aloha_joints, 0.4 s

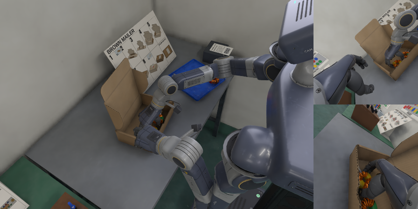R joints 21 56 -78 82 62 -59 -12, 491 52 20, 0 0 -100, 39 92 0, 52, tips 15 12 125, 24 79 126, 6 79 126, -11 43 56, -22 42 51. L joints 34 17 -19 144 27 -102 -5, 396 199 198, 33 -7 -94, -92 20 -34, 60, tips 15 -9 124, 24 -84 125, 6 -85 125, -10 -41 66, -21 -39 60. Torso joints 559. Base. Camera 100 550 922, 38 -54 -75, -86 -51 -6
[0.593, 0.295, -0.331, 2.507, 0.472, -1.786, -0.091, 0.63, 0.015, -0.009, 0.124, 0.024, -0.084, 0.125, 0.006, -0.085, 0.125, -0.010, -0.041, 0.066, -0.021, -0.039, 0.060, 0.360, 0.983, -1.368, 1.429, 1.087, -1.021, -0.218, 0.54, 0.015, 0.012, 0.125, 0.024, 0.079, 0.126, 0.006, 0.079, 0.126, -0.011, 0.043, 0.056, -0.022, 0.042, 0.051, 0.559, 0.000, 0.000, 0.000]

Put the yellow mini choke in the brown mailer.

[0.593, 0.295, -0.331, 2.507, 0.472, -1.786, -0.091, 0.63, 0.015, -0.009, 0.124, 0.024, -0.084, 0.125, 0.006, -0.085, 0.125, -0.010, -0.041, 0.066, -0.021, -0.039, 0.060, 0.361, 0.984, -1.368, 1.429, 1.088, -1.022, -0.219, 0.72, 0.015, 0.003, 0.125, 0.024, 0.089, 0.126, 0.006, 0.089, 0.126, -0.010, 0.041, 0.058, -0.021, 0.040, 0.053, 0.559, 0.000, 0.000, 0.000]
